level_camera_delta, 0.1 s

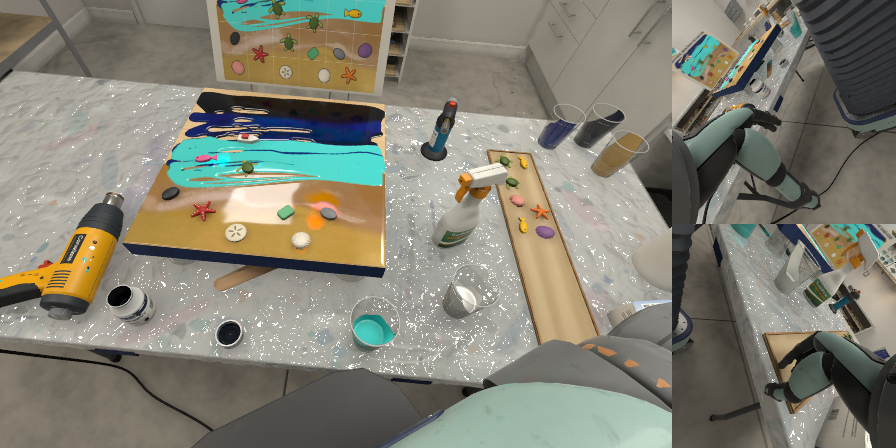R 468 590 75, 0 100 0, -48 0 87, 15, tips 13 20 105, 13 58 105, 5 37 62. L -563 509 -91, 6 100 -5, -66 0 -75, 81, tips 13 16 100, 18 -95 101, 3 -95 102. Base. Head -25 50. Camera 610, 4 83 56, 100 -5 0

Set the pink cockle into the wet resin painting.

R499502486500499500499t500500500i500498500m500500500 L500500500500500500500t500500500i500500500 B500500500 E501500
